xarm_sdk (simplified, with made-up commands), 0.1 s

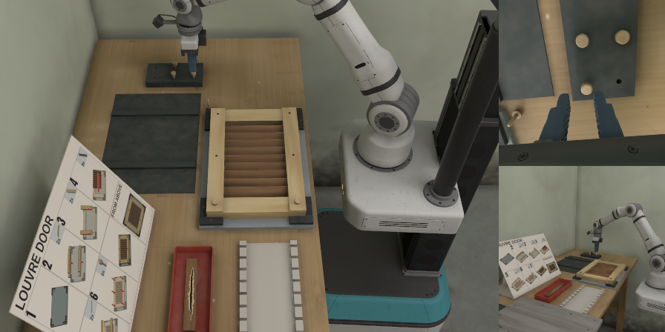R 611 -219 63, 0 0 -100, 5 -100 0, 26. Base. Camera 374 1135 1175, 3 -66 -75, -100 -5 0
arm.set_servo_cartesian([610.5, -219.3, 63.4, -179.8, 0.1, 3.1])
arm.set_gripper_position(201)
base.move(0.0, 0.0, 0.0)

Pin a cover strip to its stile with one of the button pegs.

arm.set_servo_cartesian([612.2, -223.9, 53.4, -180.0, -0.1, 3.1])
base.move(0.2, 0.0, 0.0)
